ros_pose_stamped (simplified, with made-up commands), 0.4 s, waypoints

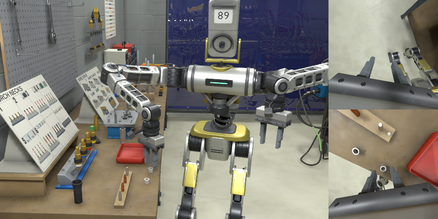R 381 -221 43, 0 0 -100, -54 -84 0, 37. L 375 223 183, 0 0 -100, -46 -89 0, 47. Base. Camera 1493 156 618, -92 -27 -29, -28 96 1
right_pose: {position: {x: 0.3806, y: -0.2213, z: 0.0426}, orientation: {x: 0.960, y: -0.281, z: 0.000, w: 0.001}}
right_gripper: {position: 0.0373}
left_pose: {position: {x: 0.3749, y: 0.2232, z: 0.1826}, orientation: {x: 0.971, y: -0.238, z: 0.000, w: 0.001}}
left_gripper: {position: 0.0472}
base: {forward: 0.0000, left: 0.0000, turn_left: 0.000}

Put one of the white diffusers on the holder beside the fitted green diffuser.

right_pose: {position: {x: 0.3806, y: -0.2216, z: 0.0151}, orientation: {x: 0.960, y: -0.281, z: 0.000, w: 0.001}}
left_pose: {position: {x: 0.3748, y: 0.2234, z: 0.1825}, orientation: {x: 0.971, y: -0.238, z: 0.000, w: 0.001}}
